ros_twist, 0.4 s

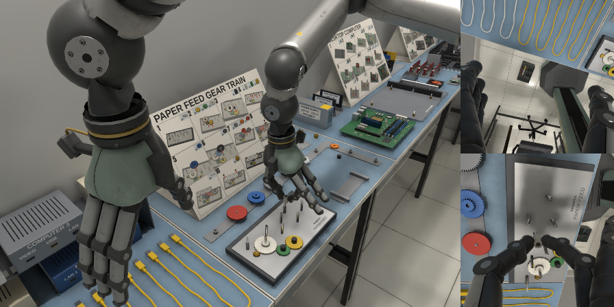R 444 -52 899, -9 -2 -100, -99 6 9, 7, tips 0 -12 145, 23 88 140, 0 12 147, -23 92 138. L 474 341 1120, 0 0 -100, 0 -100 0, 126, tips 0 76 145, 23 -74 147, 0 -74 147, -23 -74 147. Base. Camera 233 533 1426, 44 -71 -55, -87 -49 -5

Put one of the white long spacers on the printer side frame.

right_twist: {linear: {x: 0.006, y: 0.048, z: -0.029}, angular: {x: 0.00, y: 0.00, z: 0.00}}
right_gripper: {position: 0.000}
right_thumb: {thumb_x: 0.000, thumb_y: 0.000, thumb_z: 0.000}
right_index: {index_x: 0.000, index_y: 0.000, index_z: 0.000}
right_middle: {middle_x: 0.000, middle_y: 0.000, middle_z: 0.000}
right_ring: {ring_x: 0.000, ring_y: 0.000, ring_z: 0.000}
left_twist: {linear: {x: 0.000, y: 0.001, z: 0.000}, angular: {x: 0.00, y: 0.00, z: 0.00}}
left_gripper: {position: 0.126}
left_thumb: {thumb_x: 0.000, thumb_y: 0.000, thumb_z: 0.000}
left_index: {index_x: 0.000, index_y: 0.000, index_z: 0.000}
left_middle: {middle_x: 0.000, middle_y: 0.000, middle_z: 0.000}
left_ring: {ring_x: 0.000, ring_y: 0.000, ring_z: 0.000}
cmd_vel: {linear: {x: 0.000, y: 0.000}, angular: {z: 0.000}}
